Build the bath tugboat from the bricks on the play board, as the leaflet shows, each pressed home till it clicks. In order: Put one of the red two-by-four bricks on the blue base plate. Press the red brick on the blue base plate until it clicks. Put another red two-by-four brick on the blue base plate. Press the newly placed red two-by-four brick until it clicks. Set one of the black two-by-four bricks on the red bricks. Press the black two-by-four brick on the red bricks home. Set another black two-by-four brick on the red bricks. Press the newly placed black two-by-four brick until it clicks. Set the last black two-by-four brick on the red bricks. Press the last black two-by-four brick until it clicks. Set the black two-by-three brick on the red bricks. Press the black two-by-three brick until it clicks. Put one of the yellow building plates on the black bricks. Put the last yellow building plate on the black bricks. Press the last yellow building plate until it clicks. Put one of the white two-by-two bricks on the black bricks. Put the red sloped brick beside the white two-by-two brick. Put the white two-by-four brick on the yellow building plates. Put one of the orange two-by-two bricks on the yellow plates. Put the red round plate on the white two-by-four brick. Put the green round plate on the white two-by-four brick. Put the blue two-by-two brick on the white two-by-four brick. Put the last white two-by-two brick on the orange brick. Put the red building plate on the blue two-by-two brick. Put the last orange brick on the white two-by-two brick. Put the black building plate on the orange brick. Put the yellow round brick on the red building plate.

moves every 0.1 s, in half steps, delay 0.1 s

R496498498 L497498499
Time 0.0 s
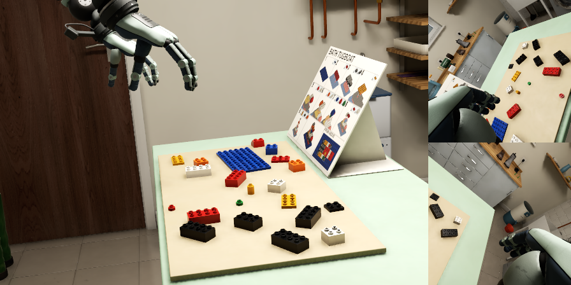C515 R477540483500600500597500476080t513490603i518589604m503589605r489590602e398482451 L449553580500600500403500524081t513510603i518411604m503411605r489410602e403464545

Re506508499
R497498499e515518494
Re522526490
Re521528492
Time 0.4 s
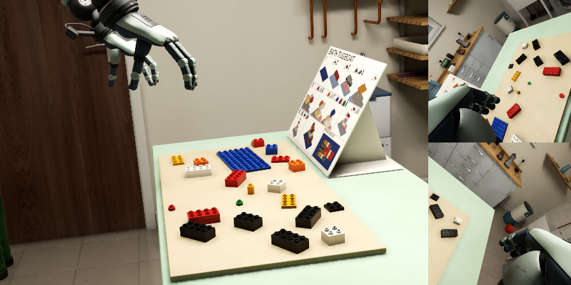C515 R477540483500600500597500476080t513490603i518589604m503589605r489590602e399483450 L449553580500600500403500524081t513510603i518411604m503411605r489410602e403464545

Re519528493
R496500498e516524495 L496498498
Re509514499
hold
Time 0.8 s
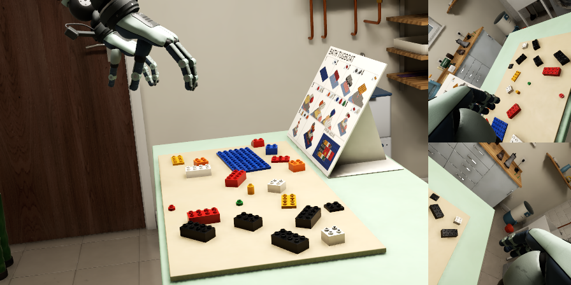C515 R478540483500600500597500476080t513490603i518589604m503589605r489590602e403488448 L449554580500600500403500524081t513510603i518411604m503411605r489410602e403464545

hold
B501501501
B506506507
B514516519
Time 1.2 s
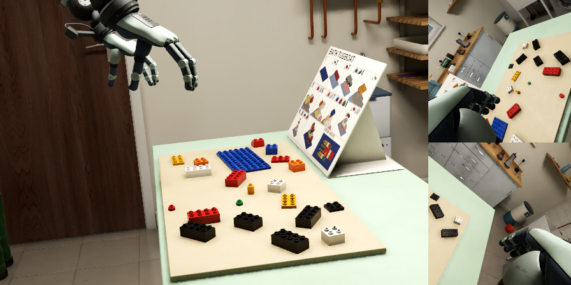C515 R478540483500600500597500476080t513490603i518589604m503589605r489590602e404489448 L449553580500600500403500524081t513510603i518411604m503411605r489410602e403464546

B524527533
B532536544
B537542550
B538544552
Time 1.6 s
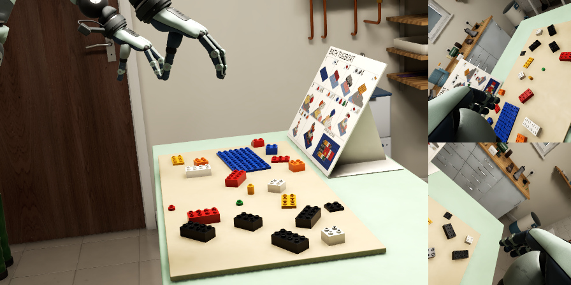C515 R495540513500600500599500488080t513490603i518589604m503589605r489590602e425489469 L454554605499600500401499511081t513510603i518411604m503411605r489410602e413464566

B537542551
B532537545
B525529535
B516518522
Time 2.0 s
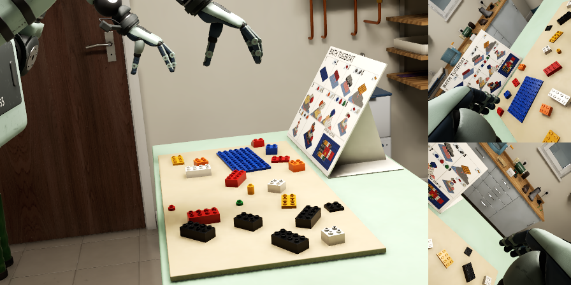C515 R508540548500600499600500502080t513490603i518589604m503589605r489590602e445489493 L455554634500600499400500498081t513510603i518411604m503411605r489410602e419463587

B507507509
hold
hold
hold
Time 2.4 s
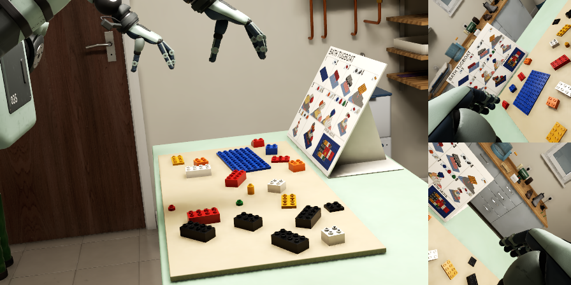C515 R508539549500600500600500503080t513490603i518589604m503589605r489590602e447488495 L454553635500600500400500496081t513510603i518411604m503411605r489410602e420463589

hold
hold
hold
hold
